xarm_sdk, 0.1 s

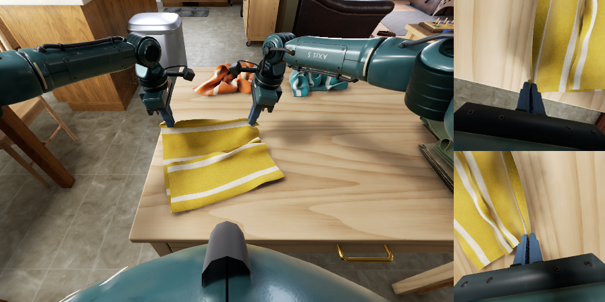R 604 -74 872, 3 21 -98, 100 1 3, 4. L 590 164 873, 4 -9 -100, -100 -2 -4, 3. Base. Head 0 48. Camera 109 0 1282, 67 0 -74, 0 -100 0
right.set_servo_cartesian([604.5, -74.0, 872.4, 178.2, -11.9, 91.2])
right.set_gripper_position(27)
left.set_servo_cartesian([590.3, 164.0, 872.6, -178.0, -4.9, -89.2])
left.set_gripper_position(23)
base.move(0.0, 0.0, 0.0)
head.move(0.0, 48.0)

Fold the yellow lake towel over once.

right.set_servo_cartesian([593.1, -76.0, 909.3, 176.1, -11.8, 91.1])
right.set_gripper_position(0)
left.set_servo_cartesian([580.9, 163.0, 908.6, -176.0, -4.9, -90.4])
left.set_gripper_position(2)
base.move(0.1, 0.0, 0.0)
head.move(0.1, 47.9)
